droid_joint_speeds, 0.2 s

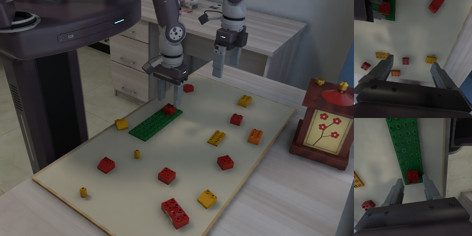R joints -54 50 27 87 0 16 -38, 295 130 65, 0 1 -100, -100 -2 0, 49. L joints 10 31 23 106 0 20 -10, 414 251 169, 0 0 -100, 0 100 0, 94. Torso joints 751. Base. Camera 791 -567 583, -46 69 -57, 81 58 5

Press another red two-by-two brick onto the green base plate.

[0.00, -0.01, 0.00, 0.00, 0.00, 0.00, 0.00, 0.48, 0.00, 0.00, 0.00, 0.00, 0.00, 0.00, 0.00, 0.00, 0.000, 0.000, 0.000, 0.00]
